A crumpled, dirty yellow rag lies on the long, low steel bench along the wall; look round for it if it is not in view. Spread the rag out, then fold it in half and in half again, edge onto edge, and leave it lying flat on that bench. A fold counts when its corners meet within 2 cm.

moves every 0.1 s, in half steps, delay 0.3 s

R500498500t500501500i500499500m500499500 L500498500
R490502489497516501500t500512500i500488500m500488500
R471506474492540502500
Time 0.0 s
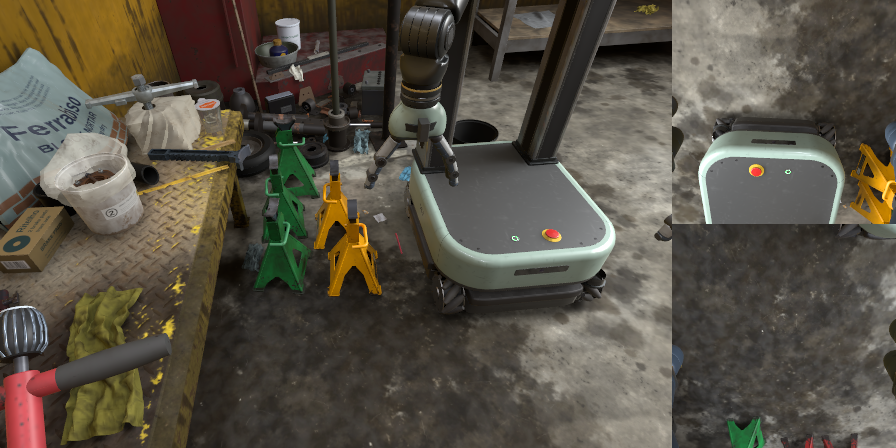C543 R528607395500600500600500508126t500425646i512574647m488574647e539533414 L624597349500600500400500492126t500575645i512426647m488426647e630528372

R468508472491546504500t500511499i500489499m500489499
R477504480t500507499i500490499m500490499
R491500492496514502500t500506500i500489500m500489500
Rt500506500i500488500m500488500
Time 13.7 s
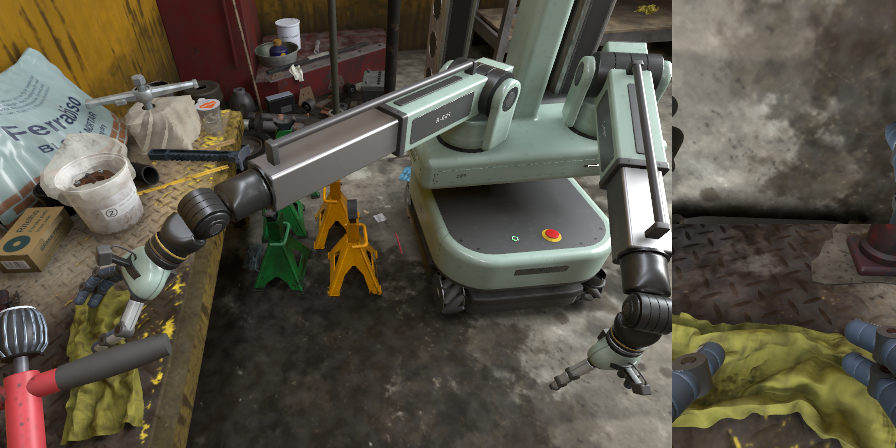C543 R399630340425553460447490584076t500453646i512546647m488546647e464599380 L624707349500600500400500492126t500575645i512426647m488426647e630638372

R502528501
hold
hold
hold
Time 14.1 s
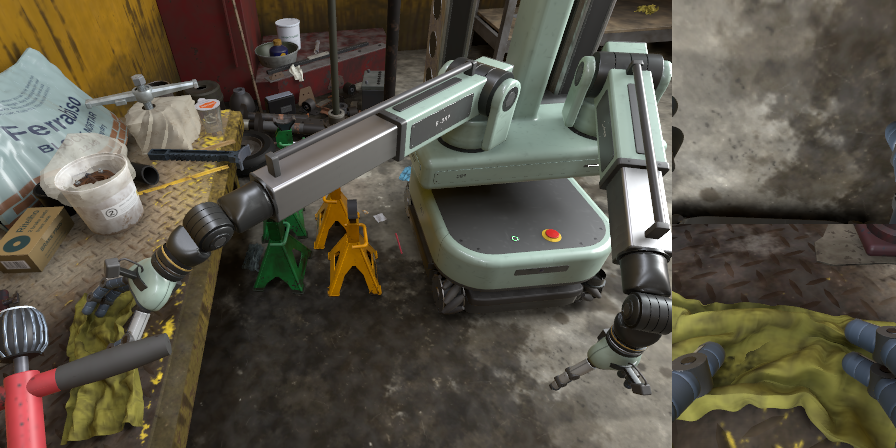C543 R399637340425553460447490584076t500453646i512546647m488546647e464605381 L624707349500600500400500492126t500575645i512426647m488426647e630638372

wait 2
R506500513503502499500t500500499
R514500524503506499500
R519500534502508501500
R520500537500510500500
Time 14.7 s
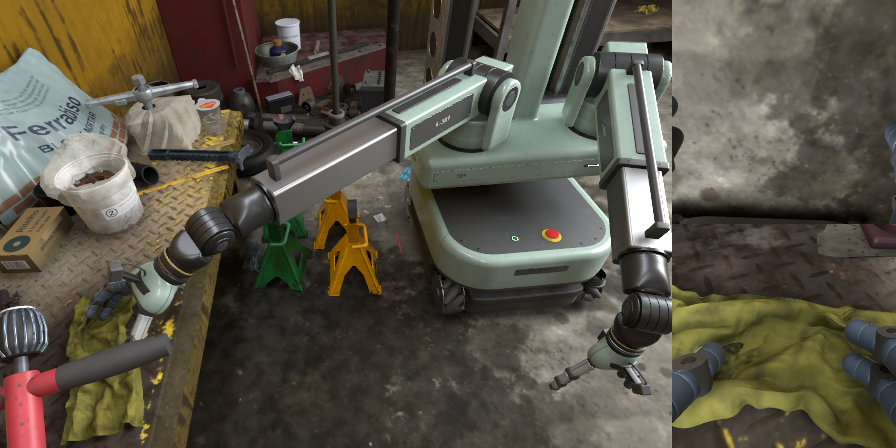C543 R399639340425552459447490584076t500453646i512546647m488546647e464606381 L624707349500600500400500492126t500575645i512426647m488426647e630638372

R519500539500510500500
R521498540500510500500
R521498540502510501500
R521498540502510501500t500500501
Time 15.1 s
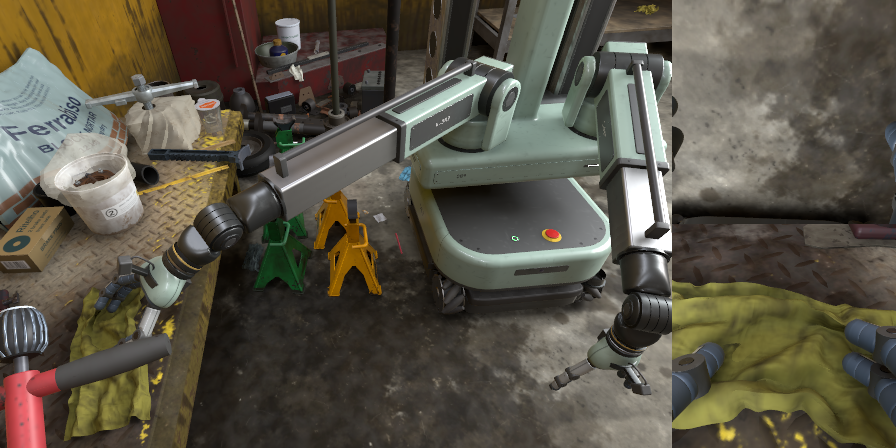C543 R402639344424552462450490586076t500453645i512546647m488546647e468606383 L624707349500600500400500492126t500575645i512426647m488426647e630638372

R520500537501510498500
R520500537501510498500
R519500539500510500500
R518498536502510501500
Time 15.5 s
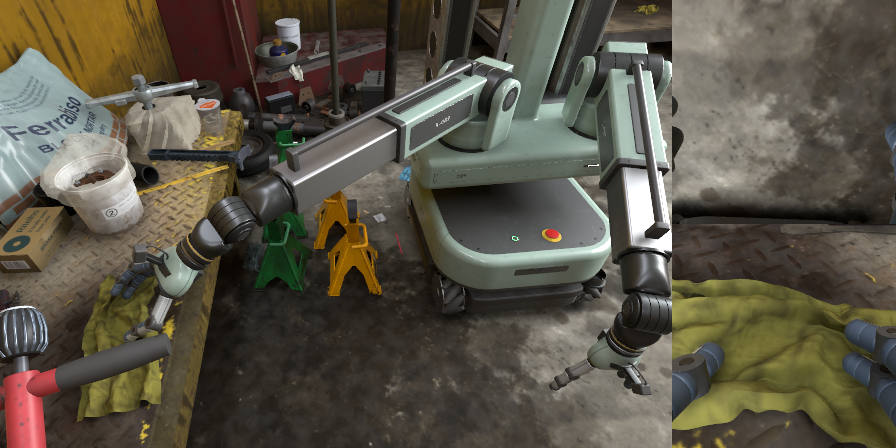C543 R405639351422552467455490589076t500453645i512546647m488546647e472606387 L624707349500600500400500492126t500575645i512426647m488426647e630638372

R514490527502508501500
R508478514t500501500
R504460505
R502448501
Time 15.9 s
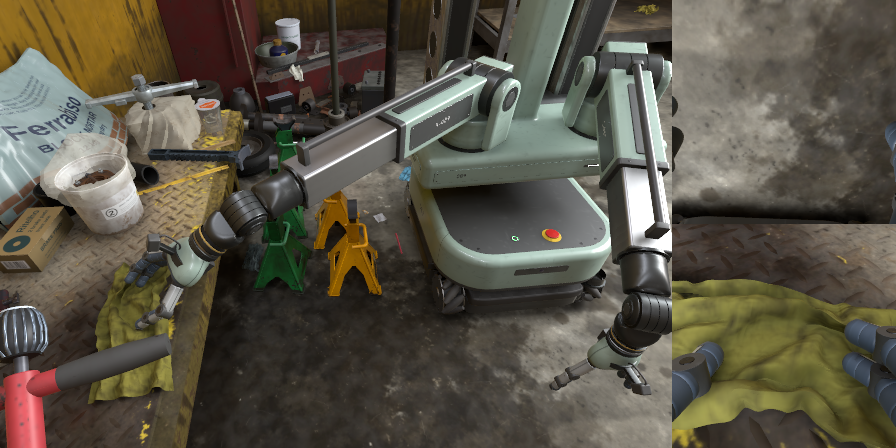C543 R408639357420552471460490591077t500452646i512546647m488546647e476606391 L624707349500600500400500492126t500575645i512426647m488426647e630638372

R500456500
hold
hold
hold
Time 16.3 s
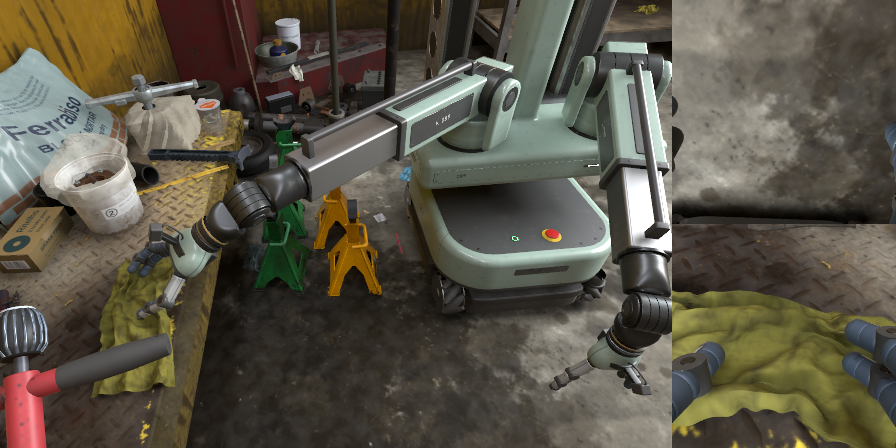C543 R409634359419552473462489592076t500453646i512546647m488546647e478602392 L624707349500600500400500492126t500575645i512426647m488426647e630638372

hold
R496496514503480495500t500503500i500497500m500497500
R493494528507458492500t500506500i500495500m500495500
R486490543509438489500t500503500i500497500m500497500
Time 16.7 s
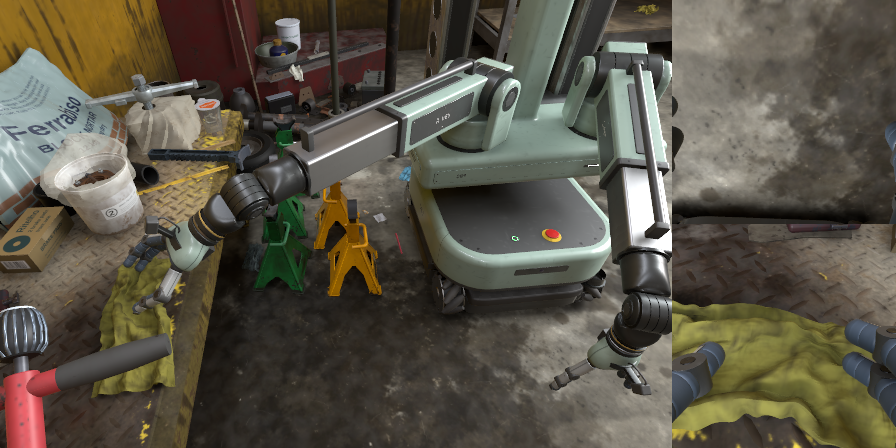C543 R409631359419553473462489592076t500453646i512546647m488546647e478600392 L624707349500600500400500492126t500575645i512426647m488426647e630638372

R483488548511426490500t500508500i500493500m500493500
R481484552511420490500t500499500i500501500m500501500
R481482552511416490500i500501500m500501500
R482482550510416487500
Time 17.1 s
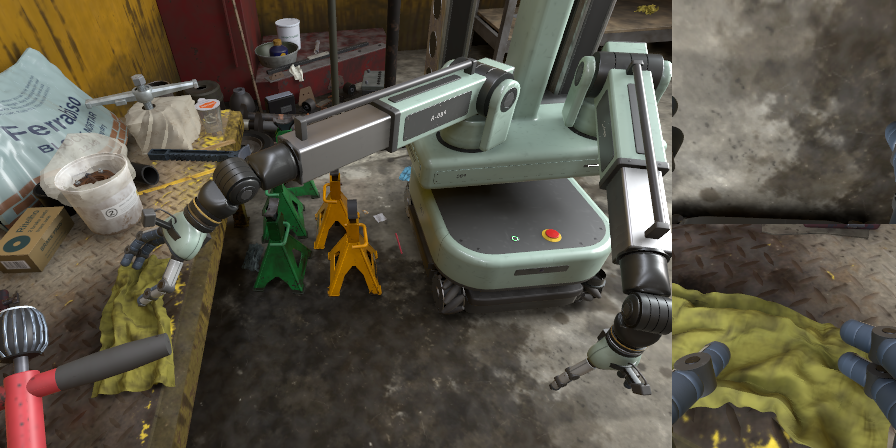C543 R408631363428557461446488583069t500457646i512543647m488543647e473597401 L624707349500600500400500492126t500575645i512426647m488426647e630638372

R484484544509422489500
R486486536506436490500
R490490524503458495500
R496494514502478497500
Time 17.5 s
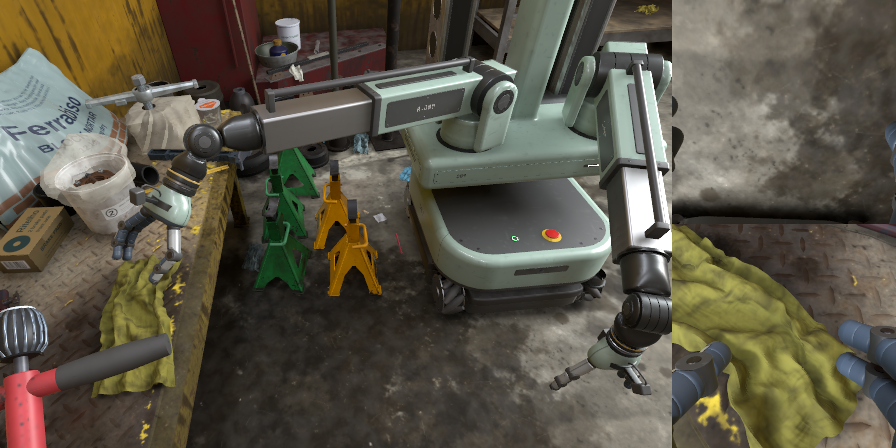C543 R406630371455565438414488550068t500457646i512542647m488542647e456592419 L624707349500600500400500492126t500575645i512426647m488426647e630638372

hold
hold
hold
R501502498
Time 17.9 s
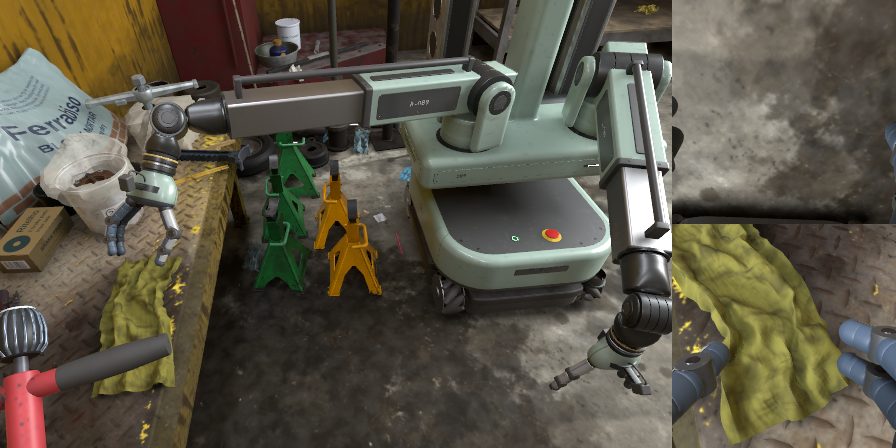C543 R404628375477568430403491523069t500456646i512542647m488543647e442589426 L624707349500600500400500492126t500575645i512426647m488426647e630638372

R497526494499500502500
R495552488497500501500
R497558489
R499548495
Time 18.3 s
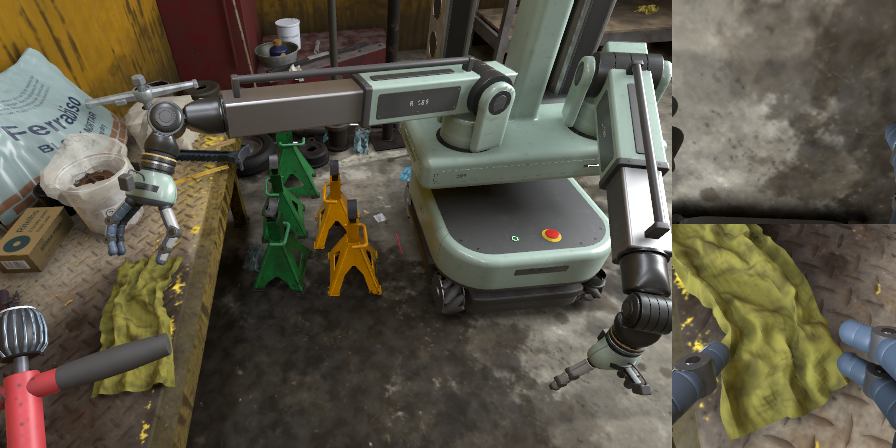C543 R404629375478568430403491522069t500456646i512542647m488543647e441589426 L624707349500600500400500492126t500575645i512426647m488426647e630638372

R501528498
hold
hold
hold
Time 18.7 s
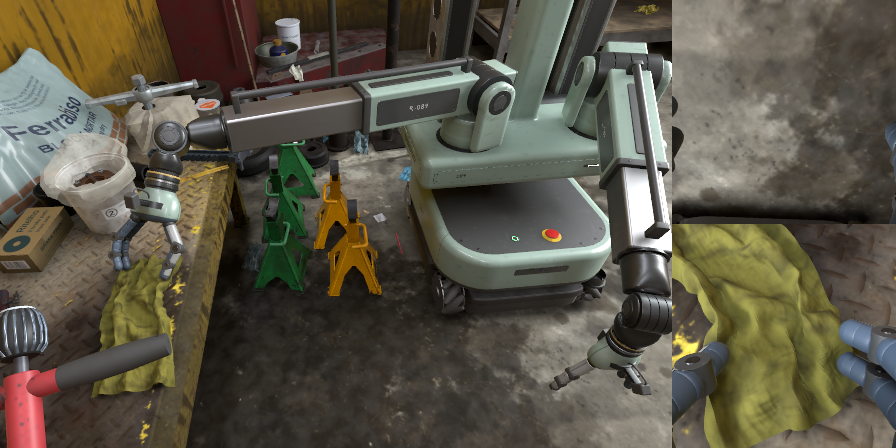C543 R404638374478567429403491522069t500456646i512542647m488543647e441597425 L624707349500600500400500492126t500575645i512426647m488426647e630638372

R500500500t500487500i500512500m500513500
R500500500498502499500t500472499i500524500m500529499
R499500502t500467497i500527500m500535497
Rt500474495m500519498
R497500501501502498500t500486496i500508499m500504500
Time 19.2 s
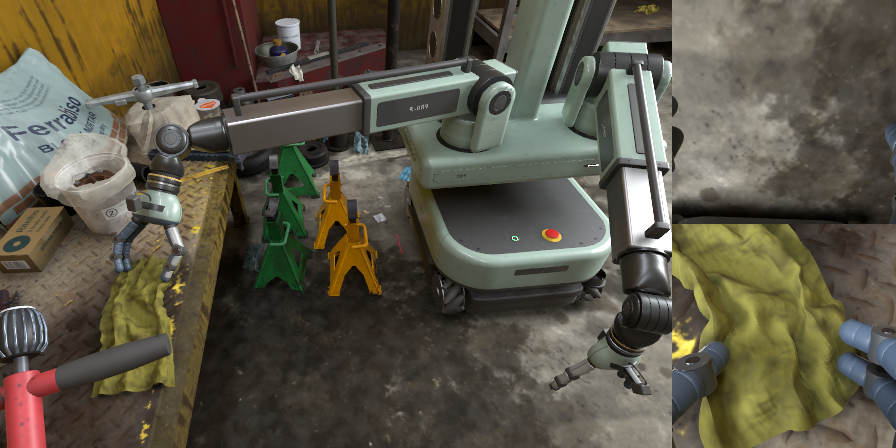C543 R404639374478567429403491522073t500455646i512544647m488544647e441598425 L624707349500600500400500492126t500575645i512426647m488426647e630638372

Rt500493497
Rt500498500
R498496499t500502501
Rt500506503
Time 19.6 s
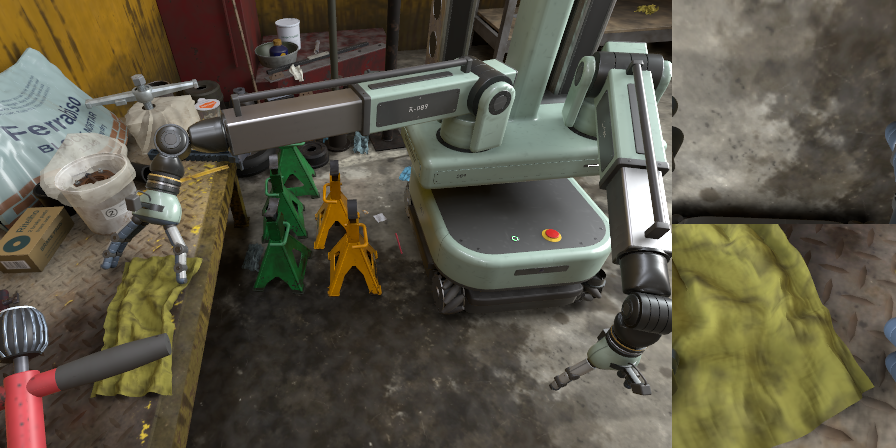C543 R403639374478567429403492523126t500422643i512571647m488574645e441599426 L624707349500600500400500492126t500575645i512426647m488426647e630638372

R497496501498502499500t500507503
Rt500507503
Rt500506502
R499498502t500505502
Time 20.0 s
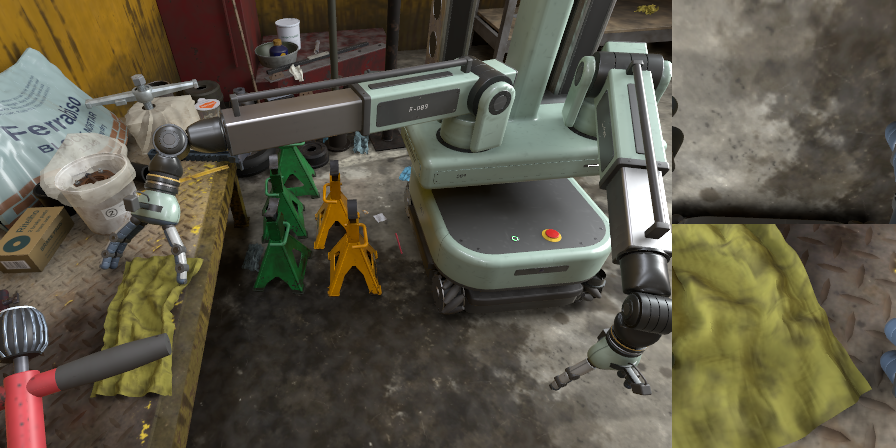C543 R403639374478567429403493524126t500422643i512571647m488571647e440598425 L624707349500600500400500492126t500575645i512426647m488426647e630638372

hold
R497498501
R497498501500502500500
R497498501t500501500
